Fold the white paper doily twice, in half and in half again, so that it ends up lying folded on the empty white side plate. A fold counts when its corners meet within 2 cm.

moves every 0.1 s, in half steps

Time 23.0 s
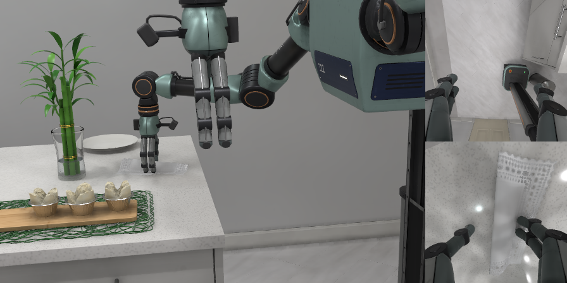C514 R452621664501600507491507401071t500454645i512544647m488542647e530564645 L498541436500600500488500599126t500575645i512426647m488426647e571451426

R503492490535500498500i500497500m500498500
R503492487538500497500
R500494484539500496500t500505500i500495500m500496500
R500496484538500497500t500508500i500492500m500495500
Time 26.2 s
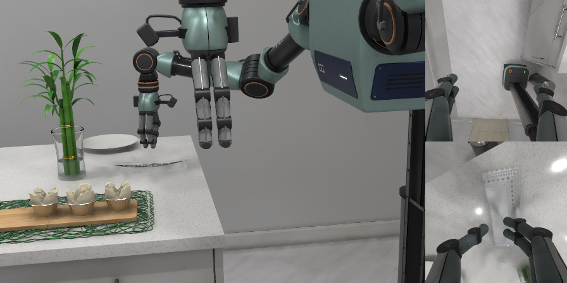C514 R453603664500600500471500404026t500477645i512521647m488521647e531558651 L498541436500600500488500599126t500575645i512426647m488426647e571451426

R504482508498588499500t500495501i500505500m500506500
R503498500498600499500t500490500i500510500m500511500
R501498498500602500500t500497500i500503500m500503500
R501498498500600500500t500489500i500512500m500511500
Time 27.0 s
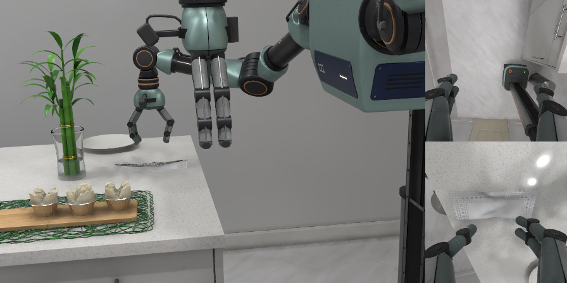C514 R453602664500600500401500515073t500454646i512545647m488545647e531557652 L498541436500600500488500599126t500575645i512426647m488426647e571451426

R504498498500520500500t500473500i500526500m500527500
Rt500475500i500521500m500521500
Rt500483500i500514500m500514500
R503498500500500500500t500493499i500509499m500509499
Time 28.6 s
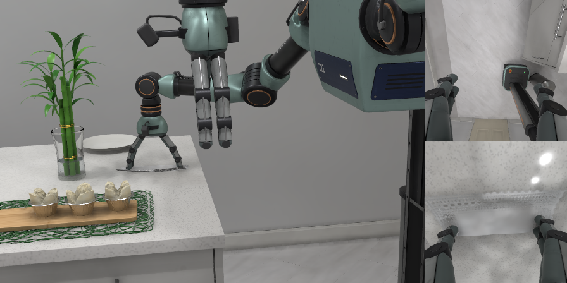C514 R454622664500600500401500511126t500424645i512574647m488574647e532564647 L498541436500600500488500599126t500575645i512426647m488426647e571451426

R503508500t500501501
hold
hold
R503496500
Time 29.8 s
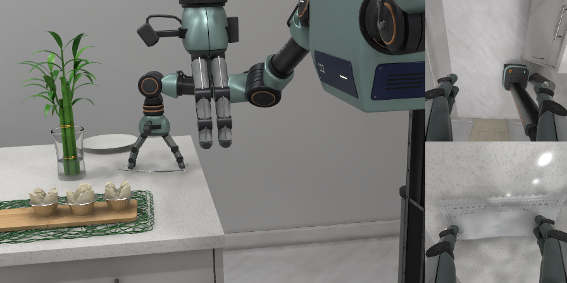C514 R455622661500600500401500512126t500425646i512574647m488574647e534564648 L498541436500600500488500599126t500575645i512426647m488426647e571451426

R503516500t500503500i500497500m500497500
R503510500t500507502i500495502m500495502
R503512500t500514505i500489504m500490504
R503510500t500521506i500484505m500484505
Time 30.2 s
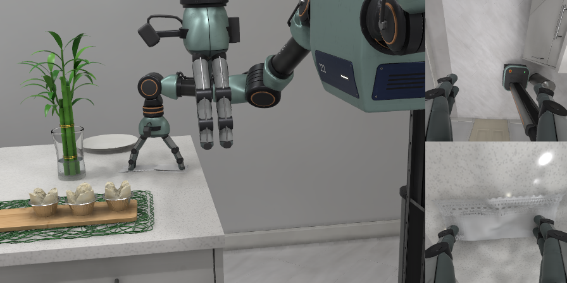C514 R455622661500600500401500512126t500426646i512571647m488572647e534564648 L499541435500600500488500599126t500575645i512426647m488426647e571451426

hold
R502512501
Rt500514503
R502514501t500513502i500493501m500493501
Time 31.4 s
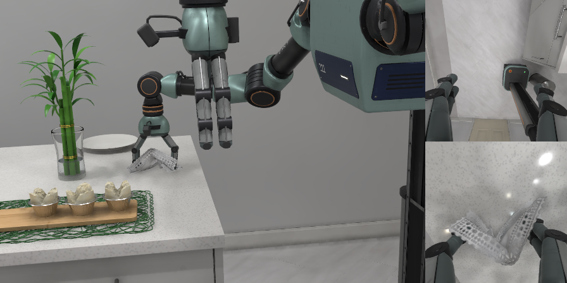C514 R455621661500600500401500512083t500450648i512550649m488552648e534564648 L498541435500600500488500599126t500575645i512426647m488426647e571451426

Rt500512498i500492499m500490499
Rt500512498i500491499m500489499
Rt500512498i500491499m500488499
Rt500510499i500492499m500488499
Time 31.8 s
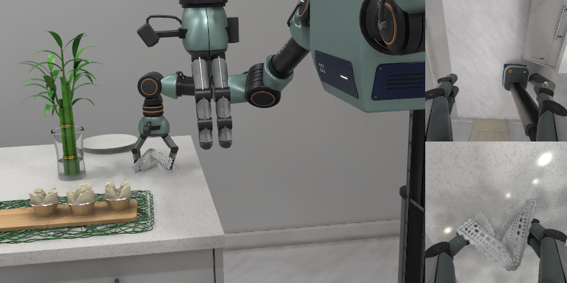C514 R455622661499600500401499512064t500461645i512540647m488544647e534564648 L498541436500600500488500599126t500575645i512426647m488426647e571451426

Rt500509499i500492499m500488499
Ri500494499m500489499
Ri500495499
Rt500503500
Ri500498500
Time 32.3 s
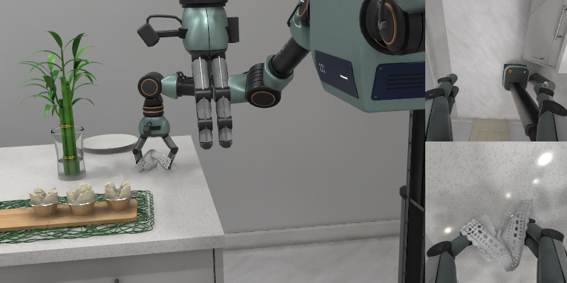C514 R455622661500600500401500512052t500465645i512533646m488536646e534564648 L498541436500600500488500599126t500575645i512426647m488426647e571451426

R502500501t500502500
hold
R502500501
Rm500497500
Rt500502500
R503498500
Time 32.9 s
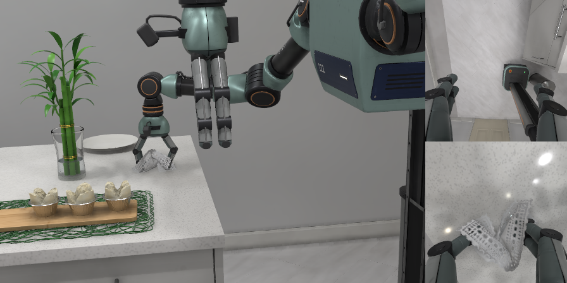C514 R455622661500600500401500512049t500467645i512532646m488533646e534564648 L498541436500600500488500599126t500575645i512426647m488426647e571451426

Ri500499500
hold
Rt500502500m500498500
Rt500501500m500499500
Rt500493501i500507501m500506501
Rt500482501i500517501m500516501
Rt500479500i500521500m500520500
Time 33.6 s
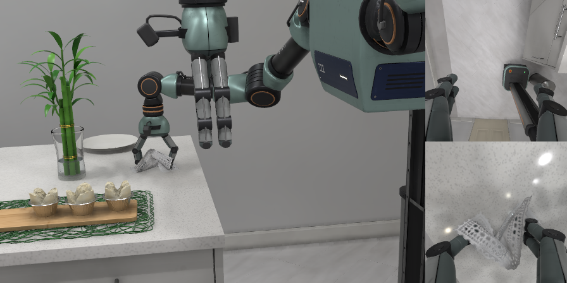C514 R455622661500600500401500512067t500457646i512542647m488541647e534564648 L498541436500600500488500599126t500575645i512426647m488426647e571451426

Rt500481499i500516500m500519499
Rt500487499m500515499
Rt500491499m500508499
Rt500495499m500502500
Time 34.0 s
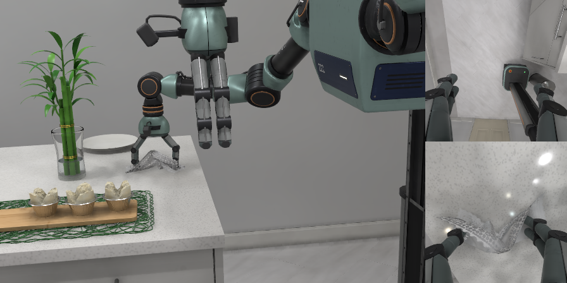C514 R455622661500600500401500512098t500441645i512553647m488558646e534564648 L498541436500600500488500599126t500575645i512426647m488426647e571451426

R503500500t500493499i500505500m500502500
R504504498t500497500
R504506498t500501501i500505500
Ri500504500
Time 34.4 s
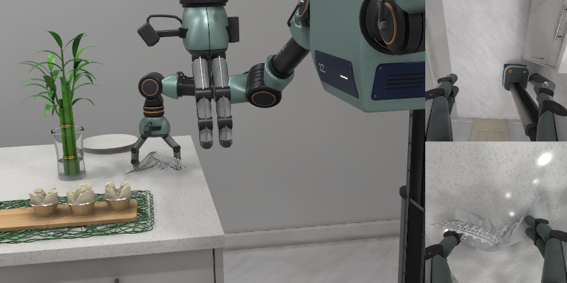C514 R456622661499600500401499512104t500437645i512557647m488560646e534564648 L499541436500600500488500599126t500575645i512426647m488426647e571451426

Rt500499501i500508500m500504501
R500506500t500497500i500509499m500505500
Rt500497500i500508499m500504500
Ri500505499m500503500
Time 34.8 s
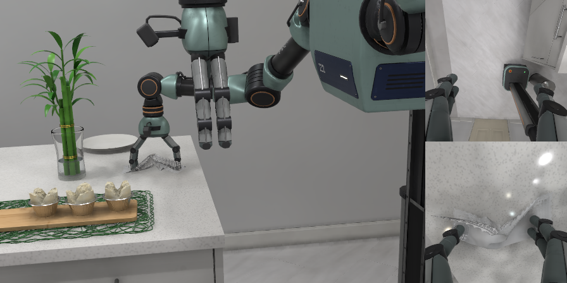C514 R455622661500600500401500512112t500436645i512566646m488563647e534564648 L498541436500600500488500599126t500575645i512426647m488426647e571451426

Rt500494500i500504500m500507500
Rt500493500i500502500m500508500
R503508500m500507499
Rt500495499
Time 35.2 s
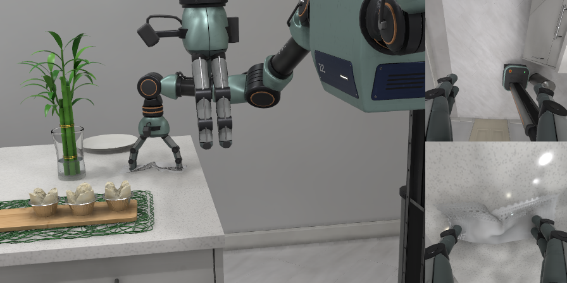C514 R455622661500600500401500512121t500430645i512569646m488569647e534564648 L498541436500600500488500599126t500575645i512426647m488426647e571451426

Rt500493499i500503501m500507499
Rt500495499i500503500
Rt500497500m500507498
Rt500500501
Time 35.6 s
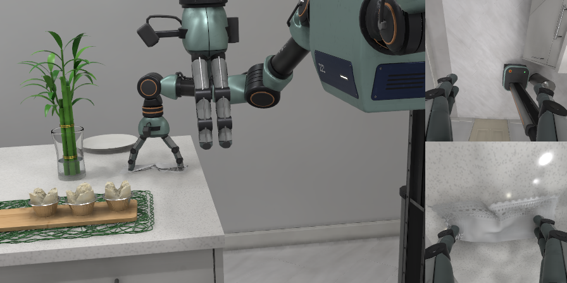C514 R455622661500600500401500512126t500426645i512572646m488575646e533565648 L498541436500600500488500599126t500575645i512426647m488426647e571451426

Rt500500501i500503500m500504499
Rt500501501
Ri500503500m500499501
Rt500502501m500496501
Ri500501500m500495501
hold
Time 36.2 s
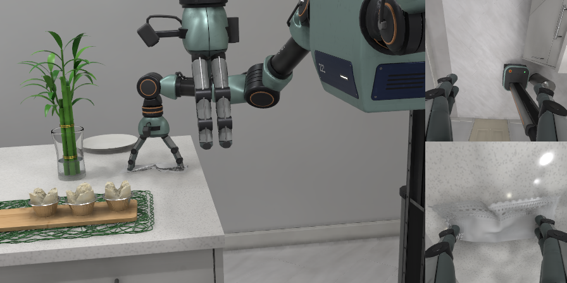C514 R455622661501600500401501512126t500427646i512575647m488575646e533564647 L498541435500600500488500599126t500575645i512426647m488426647e571451426

Rt500502501m500497501
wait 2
R504496501
R504486501m500498501
R502472504t500500501i500499500m500500501
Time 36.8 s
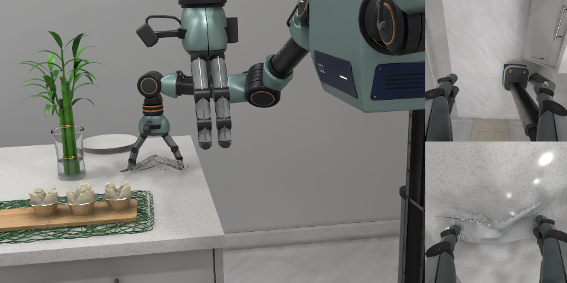C514 R455620661500600500401500512126t500428647i512575647m488573647e534564648 L498541436500600500488500599126t500575645i512426647m488426647e571451426

R502464507t500497499m500501500
R504468511502498501500
R505478509502496501500
R502486507
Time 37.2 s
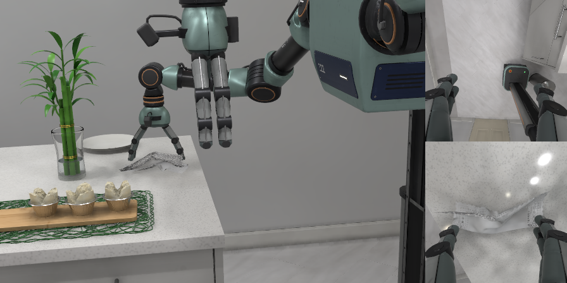C514 R456615663499600501401499511126t500426646i512574647m488574647e535561651 L498541436500600500488500599126t500575645i512426647m488426647e571451426

hold
hold
hold
hold
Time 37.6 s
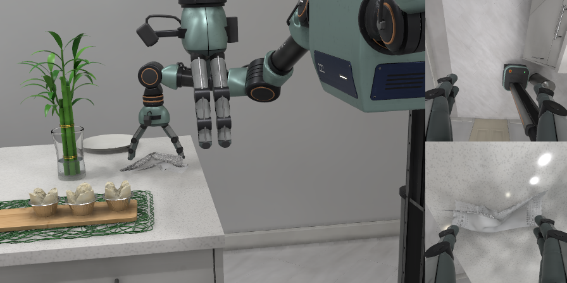C514 R455615663499600501401499511126t500425646i512574647m488574647e534561651 L498541436500600500488500599126t500575645i512426647m488426647e571451426

R504460498t500505500i500495500m500495500
R506426499500498500500t500509500i500491500m500491500
R503438500500484500500t500511500i500488500m500489500
R503478500498472499500t500510499i500489499m500490499
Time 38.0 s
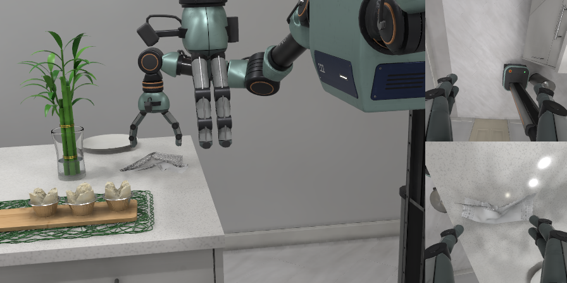C514 R456604663499600500400499503110t500436646i512563647m488564647e535557654 L498541436500600500488500599126t500575645i512426647m488426647e571451426

R500492500498466499500t500508500i500491500m500490500
R500494500500464500500t500506500i500494500m500494500
R503494500500464500500t500505500i500495500m500495500
R506494499500460500500t500506500i500491500m500492500
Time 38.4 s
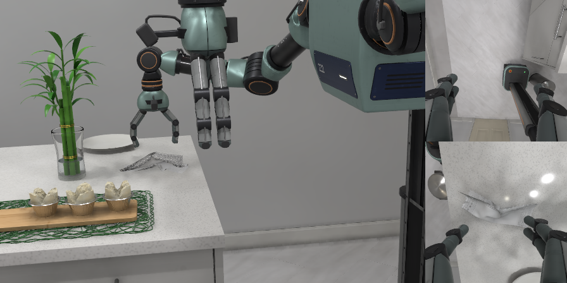C514 R456604663500600500403500476094t500444646i512555647m488555647e534557654 L498541436500600500488500599126t500575645i512426647m488426647e571451426

R504496498502434501500t500507500i500488500m500489500
R503498500502408501500t500508500i500488500m500489500
R503498500500396500500t500508500i500488500m500489500
R506498499499398502500t500507500i500488500m500488500
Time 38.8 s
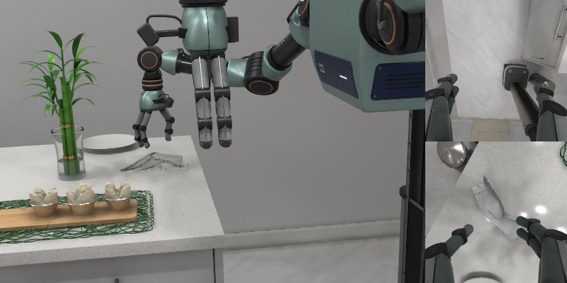C514 R456603663500600500439500421071t500453646i512540647m488542647e534557654 L498541436500600500488500599126t500575645i512426647m488426647e571451426

R524500496489432507500t500506500i500488500m500488500
R545502492478468511500t500507500i500488500m500488500
R554506490472484513500t500508500i500488500m500488500
R553514489470488512500t500511500i500488500m500488500
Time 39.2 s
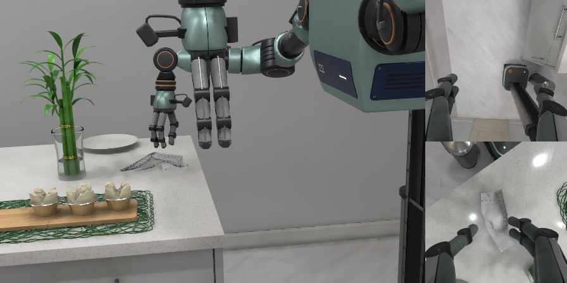C514 R464605661494599484462483409049t500461646i512526647m488528647e546548664 L498541436500600500488500599126t500575645i512426647m488426647e571451426

R542528490470490512500t500512500i500488500m500487500
R526538493470490512500t500513500i500489500m500487500
R513542497475494508500t500513500i500494500m500494500
R504542501482498506500t500513500i500496500m500495500
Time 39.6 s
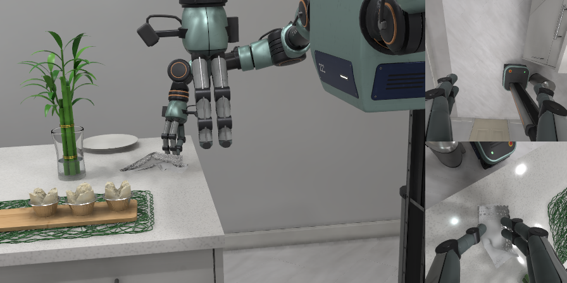C514 R468614660488593465470463412022t500476646i512515647m488516647e552541669 L498541436500600500488500599126t500575645i512426647m488426647e571451426

R502538501488500506500t500502499i500497499m500497499
R504532501492500504500t500504498i500496498m500495498
R504522498496500502500t500502499i500499499m500499499
R503514497t500505500i500499500m500499500
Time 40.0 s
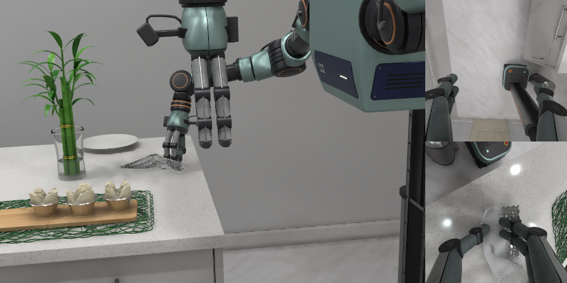C514 R469620660486591460471458414013t500482645i512512645m488513646e552548666 L498541436500600500488500599126t500575645i512426647m488426647e571451426

R501506493504500498500t500502500i500501500m500501500
R499502489508500496500t500497501i500506501m500505501
R497500487514500496500t500491501i500510501m500510501
R499500486519500495500t500494502i500506501m500506501
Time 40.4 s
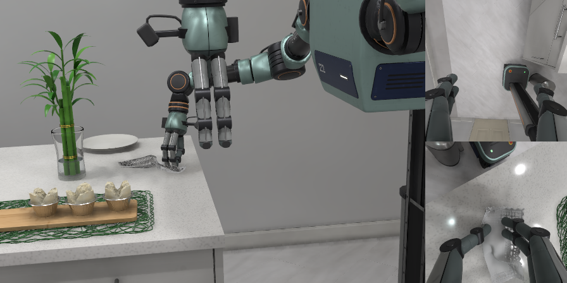C514 R468620658489594467470465411019t500482644i512519647m488519647e551550665 L498541436500600500488500599126t500575645i512426647m488426647e571451426

R499502486525500492500t500488501i500508500m500509500
R500504487528500491500t500491502i500504500m500504500
R499508489529502490500t500486501i500506500m500506500
R501510493529502490500t500487501
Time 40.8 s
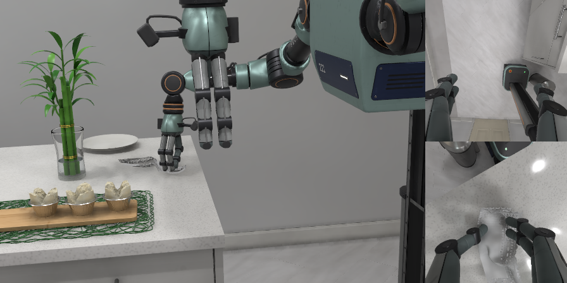C514 R467621656495599486468485406032t500475644i512525647m488525647e550555661 L498541435500600500488500599126t500575645i512426647m488426647e571451426

R501510496528500491500t500487501
R501510498523500493500t500489502
R503510500514502496500
Rt500494501i500499500m500499500
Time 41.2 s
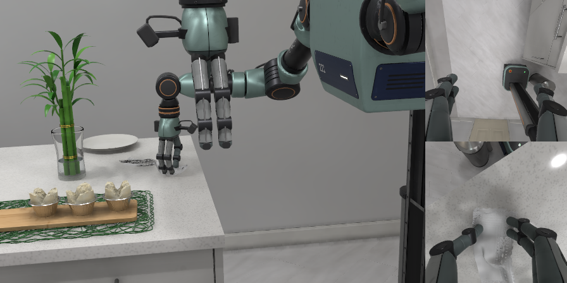C514 R467622655499600500467500406039t500469645i512525646m488525646e547562656 L498541435500600500488500599126t500575645i512426647m488426647e571451426

Rt500502500i500497499m500497499
Rt500505499i500496499m500496499
hold
Rt500505500
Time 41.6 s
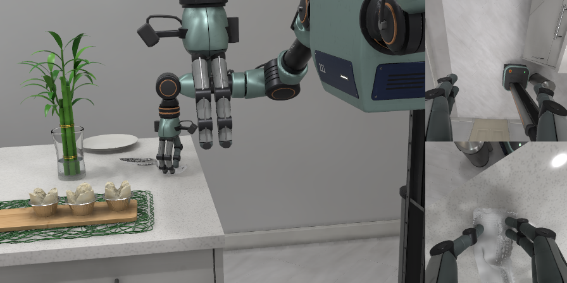C514 R467622656499600500467500406035t500470644i512523646m488523646e547562656 L498541436500600500488500599126t500575645i512426647m488426647e571451426

Rm500497500
hold
R503506500498500499500
Rt500502500i500500501
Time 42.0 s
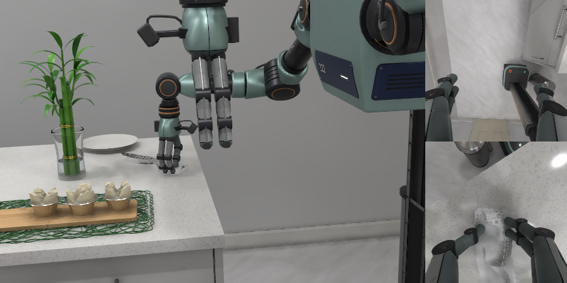C514 R467622656500600500467500406032t500472645i512521645m488522646e547562656 L498541436500600500488500599126t500575645i512426647m488426647e571451426

Rt500501500
Rm500499500
Rt500500501
Ri500501500
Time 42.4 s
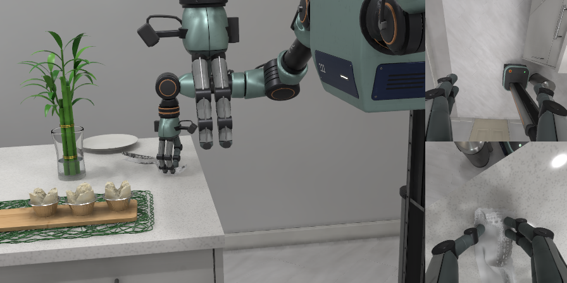C514 R467622656500600500467500406032t500472645i512521646m488522646e547562656 L498541436500600500488500599126t500575645i512426647m488426647e571451426

hold
R503506500
R503496500
R503482500
R503458503i500500501
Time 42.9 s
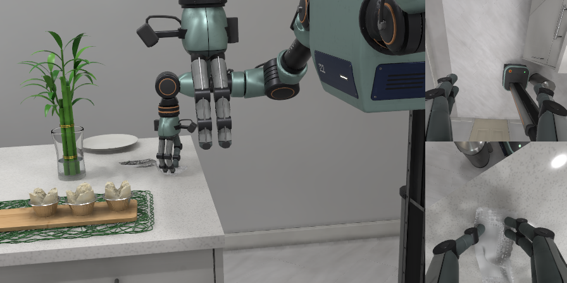C514 R467620656500600500467500406032t500472646i512522646m488522646e547561656 L498541436500600500488500599126t500575645i512426647m488426647e571451426

R504438501
R495430503497494500500t500503500i500502501m500502501
R479432506494486501500t500502500i500499500m500500501
R459446516493482502500t500502499i500498499
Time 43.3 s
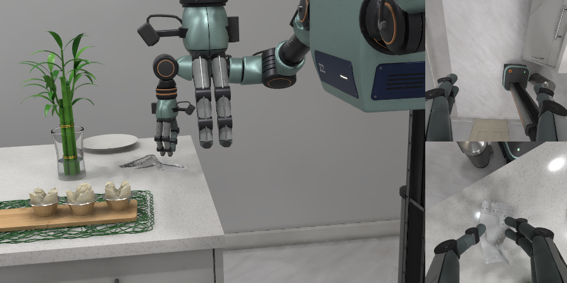C514 R465607657500600498472498404031t500474646i512523647m488523647e544554660 L499541436500600500488500599126t500575645i512426647m488426647e571451426

R442466520493482502500t500504499i500495499m500496499
R433482523493482502500t500505500i500496500m500496500
R431492524493482502500
R453496516496486502500t500504500
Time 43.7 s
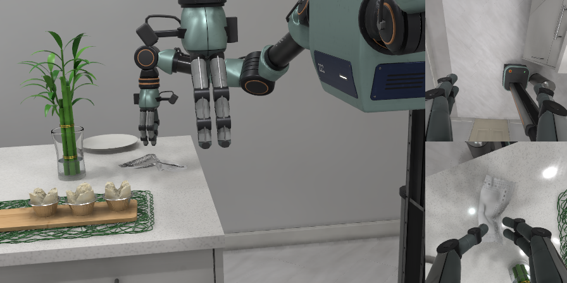C514 R451602662499600492485492402023t500479645i512518646m488519647e529557652 L498541436500600500488500599126t500575645i512426647m488426647e571451426

R483498505i500498499m500498499
R500498500502498501500t500501500i500499500m500499500
Rt500501500i500499500m500498500
Rt500504498i500497499m500496499
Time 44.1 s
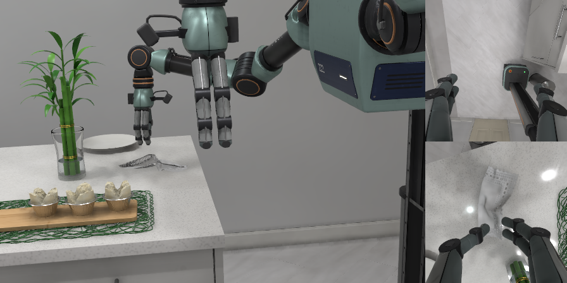C514 R449602662499600491488491401019t500481645i512517646m488518647e526556650 L498541436500600500488500599126t500575645i512426647m488426647e571451426

R482506513493506505500t500501500i500501500m500501500
R455518530482512509500i500501500m500501500
R450536534477514512500
R461556525476516514500t500498501i500502501m500502501
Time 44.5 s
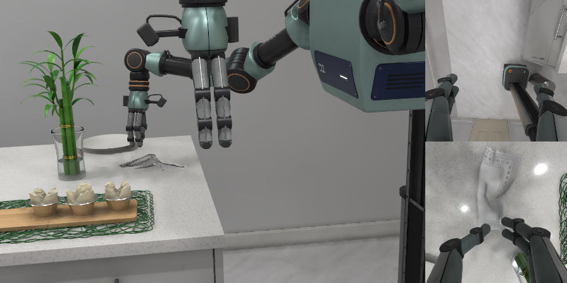C514 R441607667493598481482480404018t500482645i512517646m488517646e519553647 L498541436500600500488500599126t500575645i512426647m488426647e571451426

R481558518480512512500m500501500
R495548506487506507500t500498500i500502500m500502500
R501536498491502505500t500498500i500502500m500502500
R503528497495500503500
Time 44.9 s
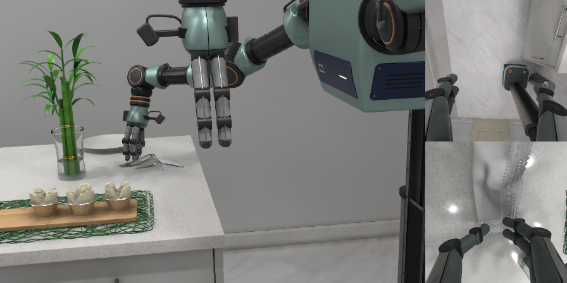C514 R438618669486594469478467408022t500480645i512519646m488519646e512548644 L498541436500600500488500599126t500575645i512426647m488426647e571451426

R501518496502500501500t500496500i500504500m500504500
R500508490510500498500t500498500i500502500m500502500
R502504488517500495500t500493500i500506500m500506500
R503506487519500495500t500496500i500502500m500502500
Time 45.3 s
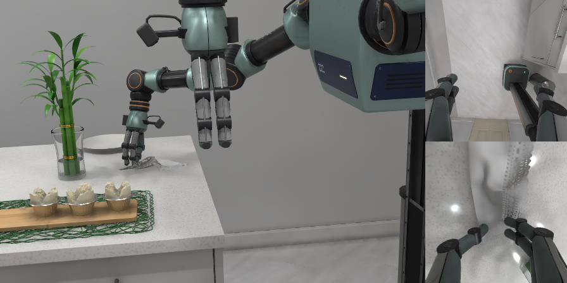C514 R438620668487596475478472406027t500478645i512522647m488522647e513551643 L498541436500600500488500599126t500575645i512426647m488426647e571451426

R502506488524500496500t500491501i500505500m500505500
R503508490525500494500t500491501
R502508491525500494500t500491501
R504510495523500493500t500492501
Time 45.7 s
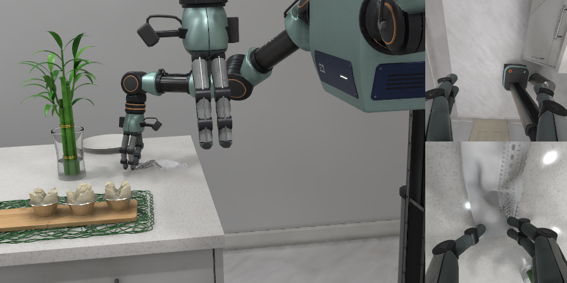C514 R437621666490599493478491403037t500472645i512527647m488527647e517558641 L498541436500600500488500599126t500575645i512426647m488426647e571451426

R504508498517502495500t500493501
hold
Rt500498501i500499500m500499500
Rt500505499i500496499m500496499
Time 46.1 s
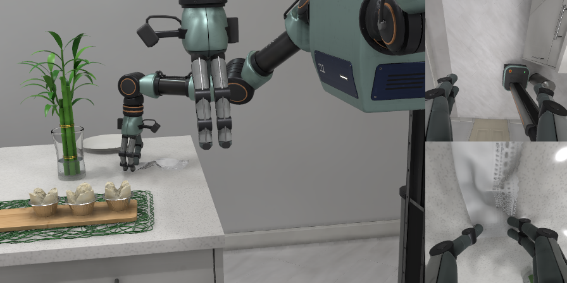C514 R437622666492600500477498403041t500469645i512527646m488527647e517559639 L498541435500600500488500599126t500575645i512426647m488426647e571451426

Rt500506499m500495499
hold
hold
Rt500503500i500497500
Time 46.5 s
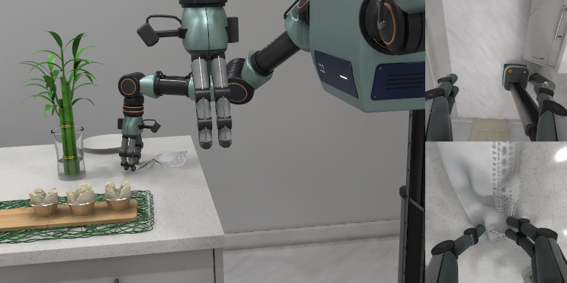C514 R438622666492600500477498403034t500472644i512525646m488523646e517559639 L498541436500600500488500599126t500575645i512426647m488426647e571451426

Rt500502500
Rt500501500i500498500m500501500
Rt500500501
Ri500499501
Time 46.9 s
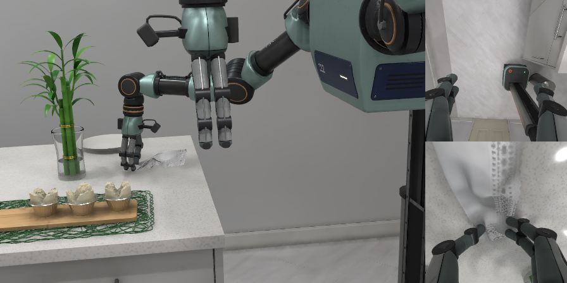C514 R438622666492600500477498403033t500473645i512525646m488523646e517559639 L498541436500600500488500599126t500575645i512426647m488426647e571451426

R504498501t500499501
R504486501
R507466501m500500501
R513440497
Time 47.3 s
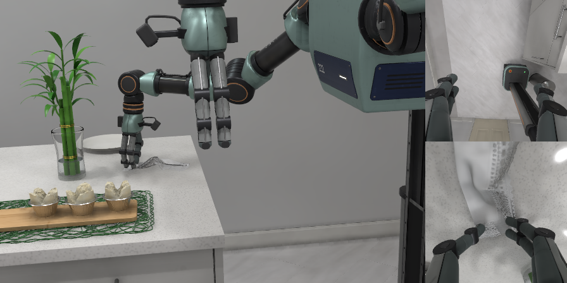C514 R438619666493600500477498403034t500472645i512524647m488524646e518559640 L498541436500600500488500599126t500575645i512426647m488426647e571451426

R525426494500504497500t500501500
R545424492499514489500t500499500i500501500m500501500
R557434490499524486500i500503500m500503500
R561464488498532490500i500504500m500504500
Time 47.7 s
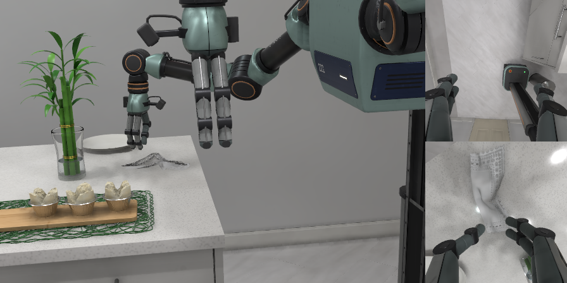C514 R446604664498600501468500405035t500472645i512525647m488524647e524558647 L498541436500600500488500599126t500575645i512426647m488426647e571451426

R553490489498546496500
R531500494498570499500
R511500499498588499500
R501498498498594499500
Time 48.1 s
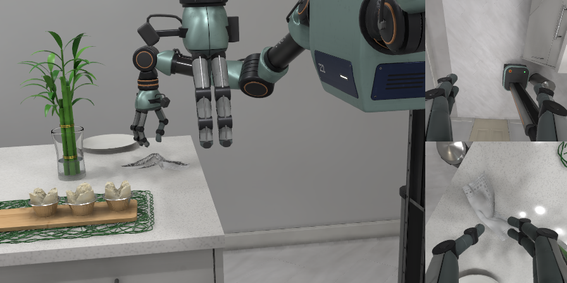C514 R453603663500600500427500431039t500471645i512528647m488527647e530558651 L498541436500600500488500599126t500575645i512426647m488426647e571451426

R500498497498596499500
R501498498498596499500
R503498500500596500500
R506498499500596500500
